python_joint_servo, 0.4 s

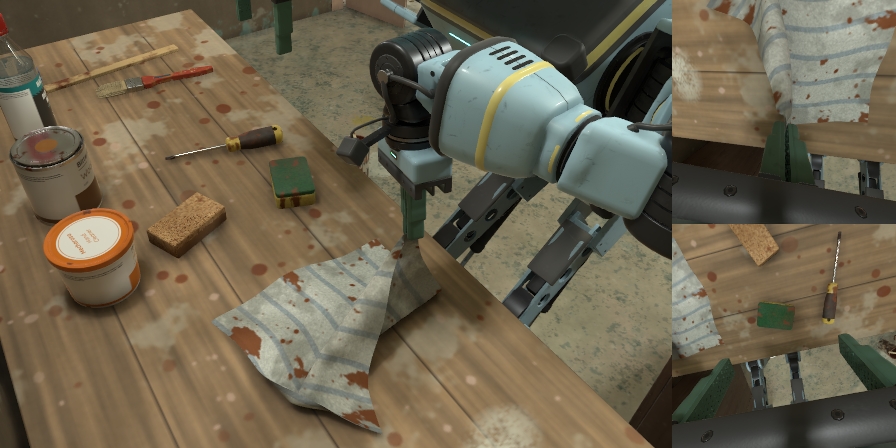R joints 156 32 -90 94 -61 105 -114, 477 -146 284, 0 0 -100, 0 -100 0, 110. L joints 142 37 -94 117 103 -101 67, 439 171 135, 4 20 -98, -22 -95 -21, 2. Torso joints 307. Camera 824 599 672, -39 -62 -68, -85 53 0
right.servo_j([2.720, 0.558, -1.568, 1.638, -1.062, 1.828, -1.993])
right.gripper.move(0.110)
left.servo_j([2.486, 0.640, -1.635, 2.050, 1.791, -1.764, 1.165])
left.gripper.move(0.002)
torso.move(0.307)

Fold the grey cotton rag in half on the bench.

right.servo_j([2.720, 0.560, -1.568, 1.639, -1.062, 1.828, -1.994])
left.servo_j([2.487, 0.614, -1.633, 2.054, 1.799, -1.765, 1.212])
left.gripper.move(0.000)
